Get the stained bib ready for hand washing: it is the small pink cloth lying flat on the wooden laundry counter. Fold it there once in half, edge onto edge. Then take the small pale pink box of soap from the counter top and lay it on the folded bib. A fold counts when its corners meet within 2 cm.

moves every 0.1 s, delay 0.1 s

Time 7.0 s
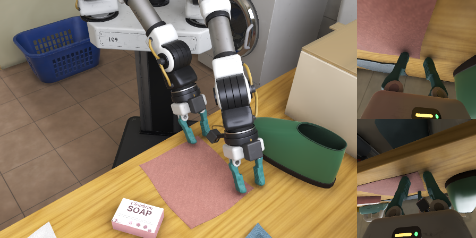C541 R513649403530585456582501557018e455568481 L538649367522585452591501542026e519575464

R495502497500500500493 L495502498500500499492
R494503497 L494502498
R495502498500500499495 L495502499500500500495
L496502499
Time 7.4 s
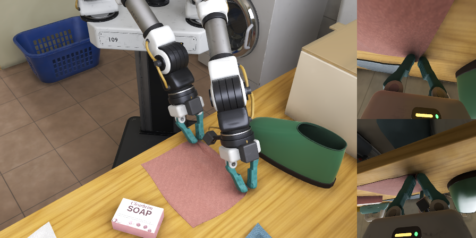C541 R511649402530585456582501557002e454569481 L536650366522585451591500542003e517576464

R498502500501500500500
hold
R498501500 L498500500501501499500
R496496498501501499500 L494493498500503497500
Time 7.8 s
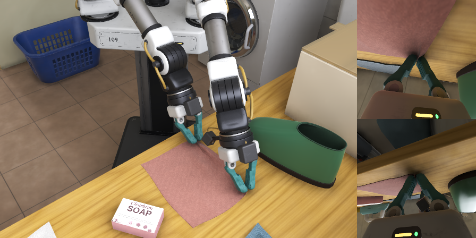C541 R511649401530585456582500557001e454569480 L535650365522585451591500542002e517576463

R494490496501502498500 L490484496499506495500
R491483494502504496500 L487478495499511491500
R488478493503506493500 L486478495498515487500
R486479492504508490500 L486481493497518485500
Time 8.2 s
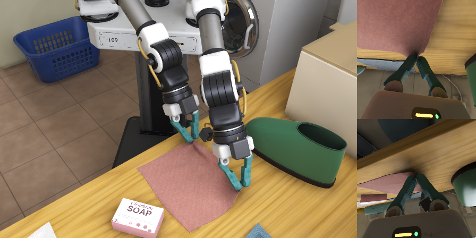C541 R508645399532584457584495553001e451568480 L531644363524582448595492531002e515575464

R485481491505511488500 L486484492498520484500
R485485490506511487500 L486487493498520483500
R486487491506510487500 L487489493497520484500
R489490493504508490500 L489491494497517486500
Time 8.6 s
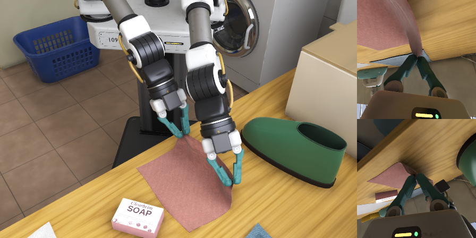C541 R502638395540581458589477540001e444567480 L525638360526574438595470504002e511572466

R493493496503506493500 L491493496498513489500
R496496499 L495495499499507494500
hold
L499499501
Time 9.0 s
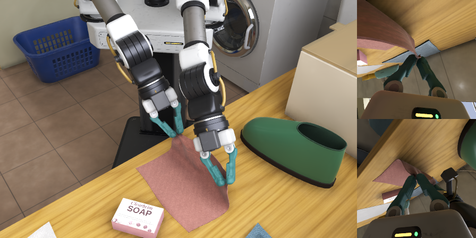C541 R499636393544579458589468532001e440567479 L523636358525569432590458490002e509571467

L499499501500500500500
hold
hold
L500498502
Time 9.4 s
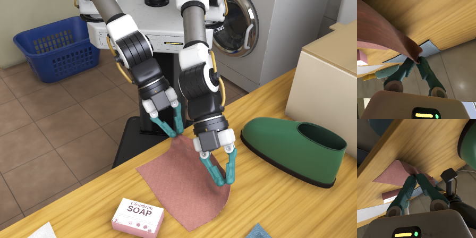C541 R500636393544579458589468532001e439567479 L522636358525569432590458490002e509572467

R500500501 L500498503
hold
R500499501
hold
R500499502
hold
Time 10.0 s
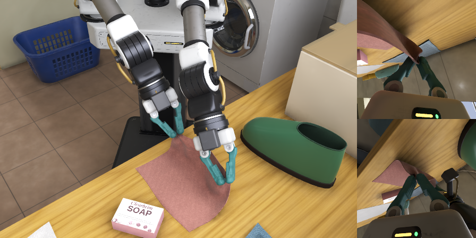C541 R500636393544579458589468532001e440567479 L523635358525569432590458490002e509571467

hold
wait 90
R495498497502503496500 L494498498499507494500
R490497494503507492500 L489497494498515488500
R484497490505510489500 L485497491498520484500
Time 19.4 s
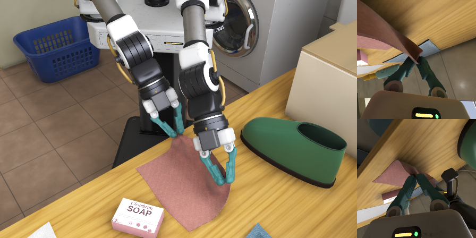C541 R499636393545579458589466531001e439567479 L522635358525568431588455487002e509571468

R482498488506512487500 L485497491498522482500
R480500487507513485500 L484499491497523482500
R480503487507513484500 L484501491497523481500
R481507487507513484500 L484504491497523481500
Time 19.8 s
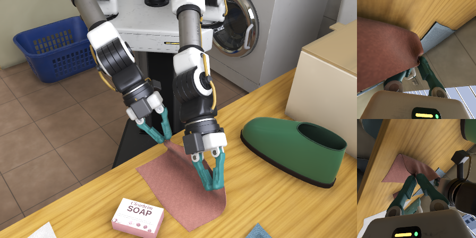C541 R492635388551574456585448513001e432570477 L516635354517560422567435465002e508573467

R482510489507513485500 L485506492497523481500
R484511491506511487500 L486508492497523481500
R487510493504509489500 L486510492497523482500
R488511493503507492500 L486513492497520484500
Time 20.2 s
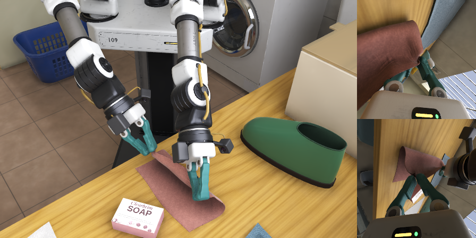C541 R485639383558566453572431493001e425577475 L509638350506553416532419451001e507577465

R489512494502505495500 L488514493498516487500
R490512496502504496500 L488514493498513490500
R492509497502503496515 L491513494498511492515
R495505499 L495508497
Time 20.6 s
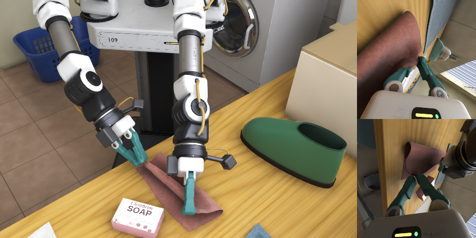C541 R480645380560562450564425484001e421582473 L503644346495550414502414449001e509584462

L500502500500502499500
L501499502
hold
hold
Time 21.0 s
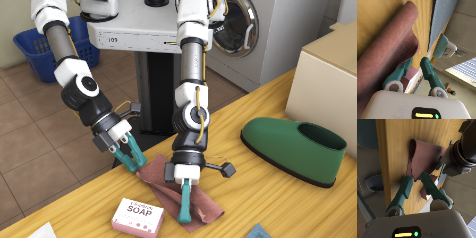C541 R479646379561562450562424482016e420584473 L502646345492550414495414450016e511586461

hold
hold
R500499501
hold
L500499503
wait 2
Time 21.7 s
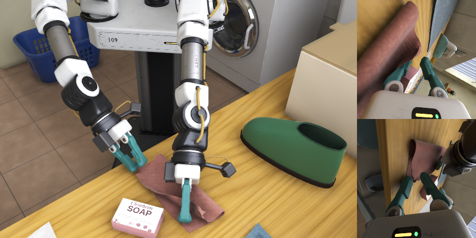C541 R479646379561562450563424482016e420584473 L502646345492550414496414450016e511586461

hold
R493494496 L492495497
R486488490500501499504 L485487492500501498503
R483480488503505495500 L487473492499504491500
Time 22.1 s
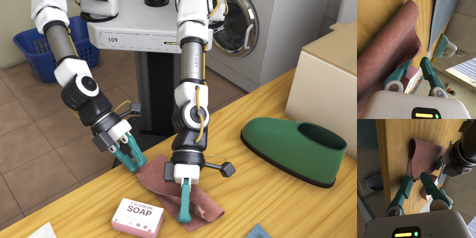C541 R478646378561562450563424482016e420584473 L501646344491550414496414450016e512587461

R484475490506511491511 L492465497498508483508
R482471496509516486500 L490471504498513475500
R480472502511520482517 L486482508499516469507
R480479505513523479500 L483492509499518465500
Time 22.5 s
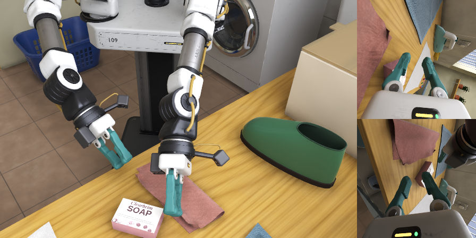C541 R471636374561558446549419468027e418581474 L496635342494550414471416454024e516585460

R484488506514525477507 L483498510498518463505
R485493508515526476500 L482501510498518463500
R483493511515526476507 L482501511498518463506
R482493513515526477500 L482502512498518464500
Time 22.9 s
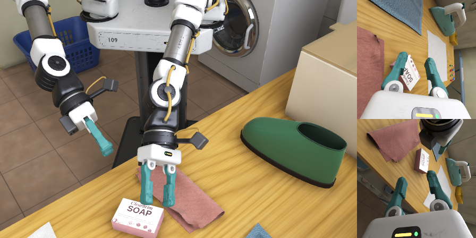C541 R463630376558550435505419442040e410575480 L489633345497550413422444470036e511581462

R481493513515526477507 L482502511498518465503
R481493513515526476500 L485502510499515470500
R481494512514526477507 L489501507499511478500e495501501
R482494512515526477500 L494500505499506488500
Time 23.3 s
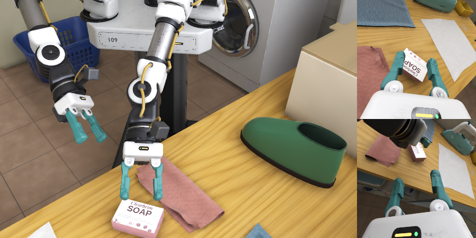C541 R455627382548546425455440434055e402571487 L482634349500548412401489494045e505580465

R482494513515525477507 L499500503500502496500
R482494513515526476500
R482495513514525477503
R486496511512520482500e497493509
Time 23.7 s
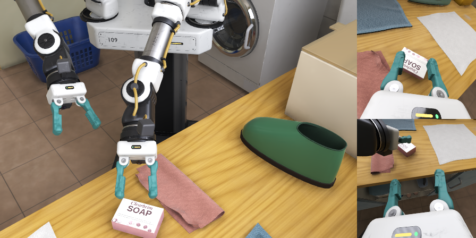C541 R447625387534549420417475450069e395570493 L480634350500547412400500500045e504579465

R490497508509515487500e501491506
R495498504505508493500
hold
hold
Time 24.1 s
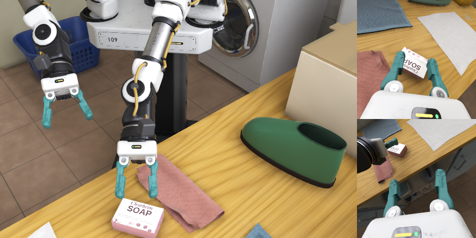C541 R442624390527553419405500469072e394567496 L480634350500547412400500500045e504579465

hold
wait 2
L502499501
R502498501
hold
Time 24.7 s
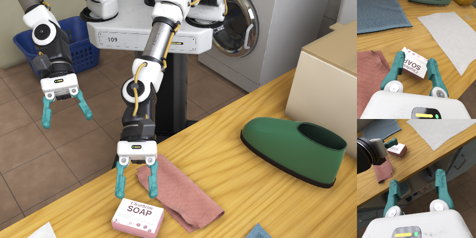C541 R442624390527553420405500469072e394567496 L480634350500547412400500500045e504579465

hold
hold
R512504495501499501476 L511499501501500500485
R525509489504496502460 L523500499503500500470
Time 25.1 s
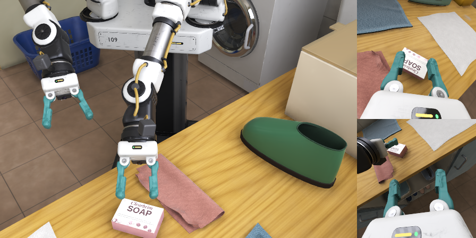C541 R443624390527553420405500469072e394567496 L480634350500547412400500500045e504580465

R539512481506494503460e540499472 L537501497506499500500
R547512476506493504460 L546500497507499500460
R552516474507492504500 L549500497508499501477
R552517474508491504460 L546501497508500501500
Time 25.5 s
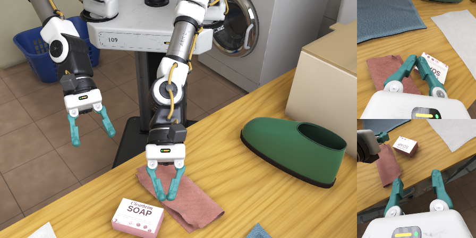C541 R459630380531561427408499460045e407569485 L496635348501555416400500499000e514578463

R548517477508491503468 L536506497506500500500
R542517481507492503500 L525511498504500500500
R527520490504495502500 L510517499
R514523498 L500520499
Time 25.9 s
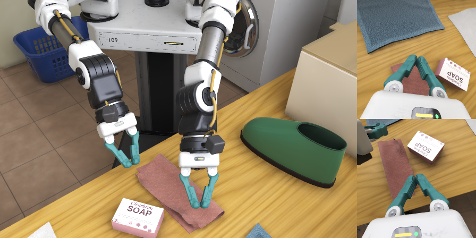C541 R478637370536570439414500449000e420588472 L510639346501561421400499498000e526582461

R503520503 L495517499500500499500
R498517506500500500500 L494513499
R497514508 L494510498
R497512509 L495509498
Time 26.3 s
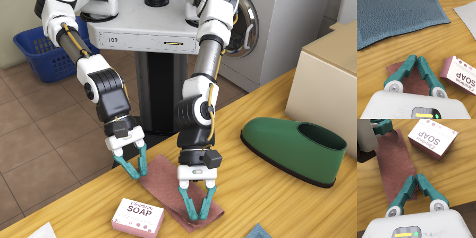C541 R480646371536571440414500448000e423593470 L508646345501562421400500498000e524588459

R497507508 L495505498
R497502507 L495501499
R497500507 L495499499
R497500508 L495499499
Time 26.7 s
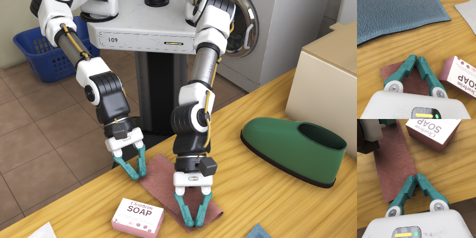C541 R479649374536571439414500449000e421592471 L506648343501562421400500498000e523593458

R497500508 L496499499
R498499507 L496499499
R499500505
hold
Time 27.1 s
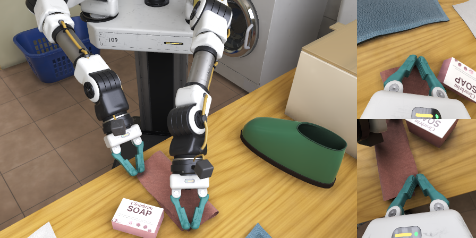C541 R478649376536571439414500449000e418590472 L505649342501562421400500498000e521597458

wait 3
L499498502
L498498503
hold
hold
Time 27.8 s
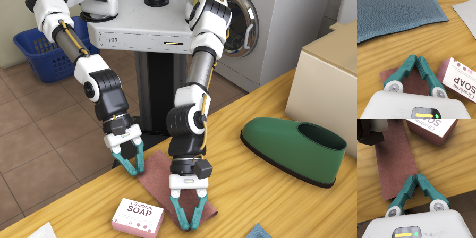C541 R478649377536571439414500449000e418590472 L504648342501562421400500498000e521597458

hold
R500489501 L500490503
R499478502500500500510 L500481504
R494470504499500500506 L500475505
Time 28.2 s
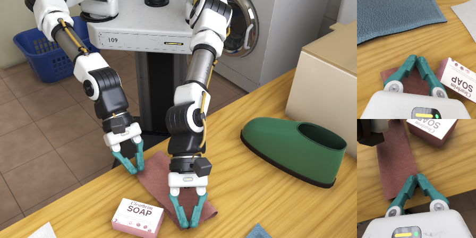C541 R478646376536571440414500448000e418589472 L504646342501562421400500498000e521596458

R487469506498501499524 L498472506500500500510
R476472509496504498500 L491474507498500500509
R464478513493507497537 L482480508496500500524
R456481516492509496500 L471488510494501500500
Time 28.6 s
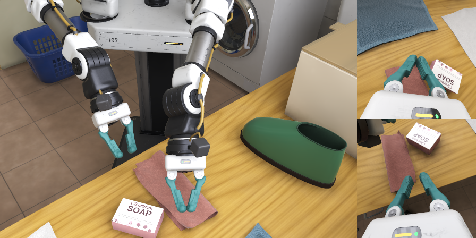C541 R470635379535567435412499452024e413581476 L502636344502560420400500498003e522587459

R453481518492509496527 L463495512493501500529
R453482518493509496500 L461499512492501500500e470491507
R456484518494508496514 L464500511492500500536
R466488515495506497500 L471500509494500500500
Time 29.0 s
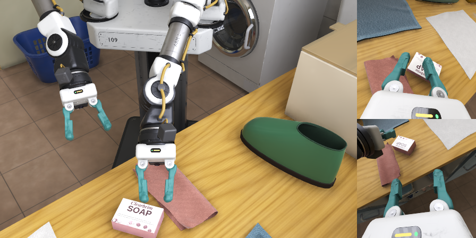C541 R451627387529558424407499464068e406564489 L487634348500551414400500500040e512580463

R476491510496504498500 L480500507496500500500
R488494505497502499500 L491500504
L498499502
hold
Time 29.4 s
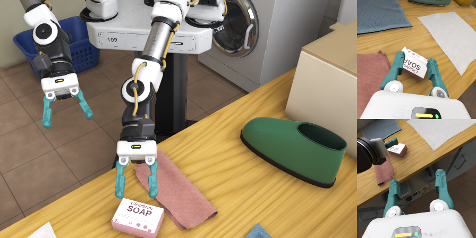C541 R443624390527553419405500469072e396565496 L480634350500547412400500500045e504579465

hold
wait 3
L502500501
hold
hold
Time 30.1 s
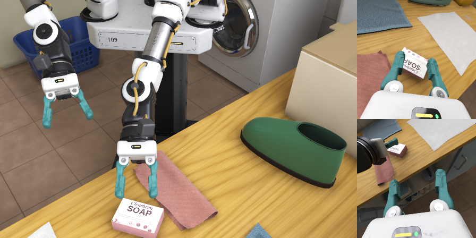C541 R443624390527553419405500469072e396565496 L480634350500547412400500500045e504580465

hold
R511503497502499501476 L508500499502501500485
R523508493504497502460 L517501496504502500470
R536512488506495503460e543491477 L527502492506504500500
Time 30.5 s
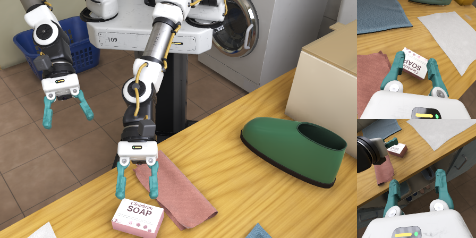C541 R444625390527554420405500468072e397565495 L481634350500548412400500500045e505580464

R542513484506494503460e536506473 L532501490508505500460
R548513483507493504460 L531501490509505500474
R550517483508492504460 L528504491509505500500
R544518486508492504500 L520510494
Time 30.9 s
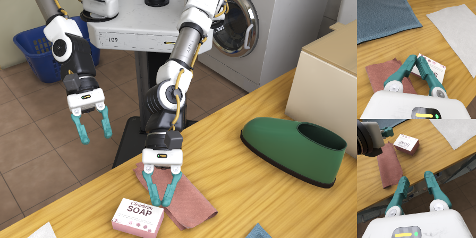C541 R461630382531562428408499460025e410568484 L493636345495558418400500506000e518585460

R537517489507493503500 L512516497
R525519493505496502500 L503518500500501500500
R513522497 L499518502
R504522500 L499515503
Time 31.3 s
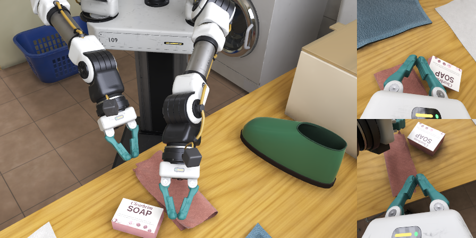C541 R476638376534571438412500452000e418583474 L499642342493561421400500509000e522593458

R501519501 L500511503
R500515501 L500509503
R499513501 L501509503
R499507503 L501505502
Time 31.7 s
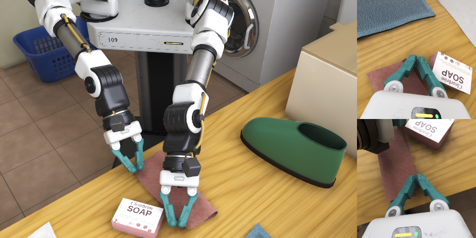C541 R478647376534571438412500452000e420587472 L498648343493562422400499509000e522596458

R499502505 L501501501
R499500505 L501501501
R498500505 L501501501
R498500505 L501501500
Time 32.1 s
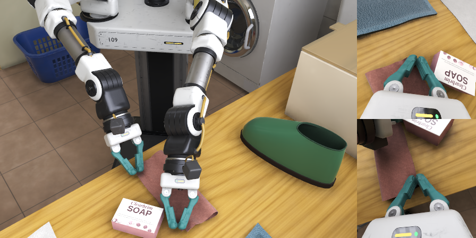C541 R477649377534571438412500452000e420587472 L499649342493561421400500509000e521598458

R498500505
R499500504 L501501501
hold
hold
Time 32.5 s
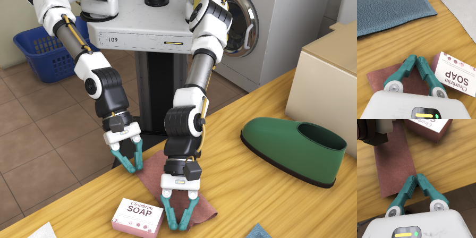C541 R477649378534570438412500452000e419585473 L499649342493561421400500509000e521599457

hold
R500487502 L501491503
R498474502500500500511 L501480504
R490466505498501499500 L500470505
R479466509496503498536 L496467507500500500514
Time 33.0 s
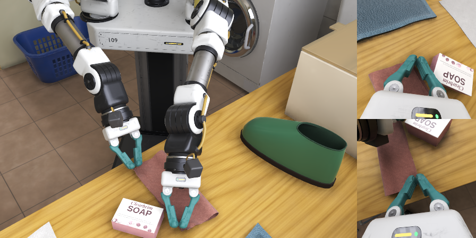C541 R476644378534571438412500452000e418583474 L499646342493561421400500509000e522596458

R463470512494506497500 L486472509497498500500
R451475515492508496540 L477481511494497500535
R447478517491508496529e488459532 L469490513492496500500
R451481518492508496525e478476529 L466497514491495500534
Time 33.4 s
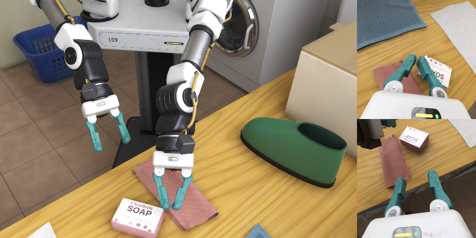C541 R463632383531564430409499459047e410569483 L494635345494558419400500507011e520585460

R459485516493506496500 L470499512492495500500e462493509
R466487512494505497500 L475499509493496500500e473499508
R478490507496504498500 L485500507e482501505
L495500504498499501500e491502502
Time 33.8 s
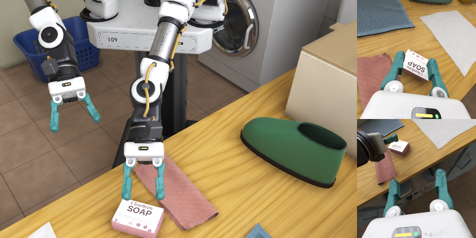C541 R445625389527554421405500468072e398564495 L482634349500549413400500501045e506580464

L501500502e498502500
Le501502499
hold
hold
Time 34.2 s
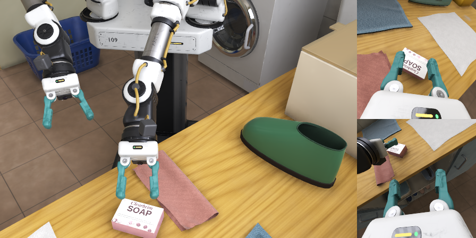C541 R443624390526553419405500469072e396565496 L480634350500547412400500500045e503580465

hold
L500500511504496501485
L499501522510491502500
L497501536517485504500
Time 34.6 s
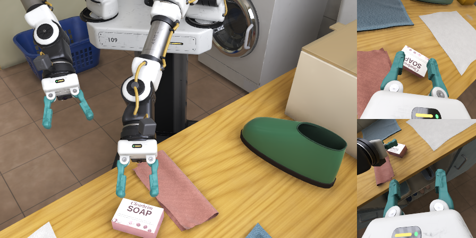C541 R443624390526553419405500469072e396565496 L480635352503550414400499496044e503579465

R500499502 L496503545522481505500
L495504547524480505500
L495507543523481505500
L496513531516487503500e494503500
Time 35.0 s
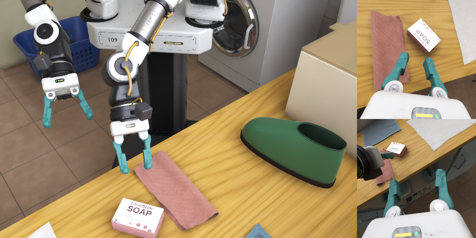C541 R443624390526553419405500469072e396565496 L479636370519574435405498470030e505572468

L498519519509493502500e493505499
L500523510
L501523505
R501499501 L501518502
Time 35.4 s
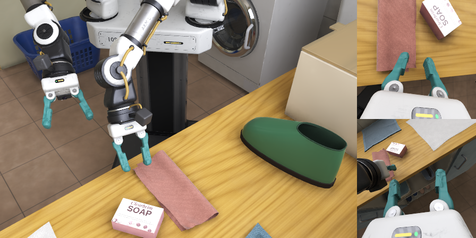C541 R443624390526553419405500469072e396565496 L478645376523581446408500461030e503572468

L501513501500500500492
L502507502
L504502503500500500485
L505502503
